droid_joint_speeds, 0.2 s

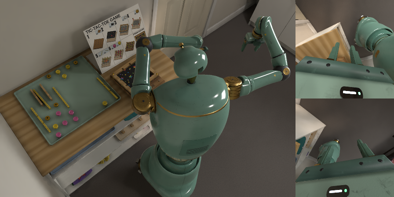R joints 83 88 -39 103 -155 160 -45, 406 -512 202, 0 0 -100, -17 -99 0, 75. L joints 125 -8 -94 90 140 -101 30, 400 -122 130, 0 1 -100, -99 14 0, 33. Torso joints 190. Base. Camera -521 423 1386, 50 -17 -85, -23 -97 5

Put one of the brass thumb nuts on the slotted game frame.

[0.00, -0.02, -0.01, -0.05, -0.01, 0.00, -0.03, 0.32, -0.01, -0.02, -0.01, -0.04, 0.00, -0.01, -0.02, 0.70, 0.000, -0.021, 0.164, 0.00]
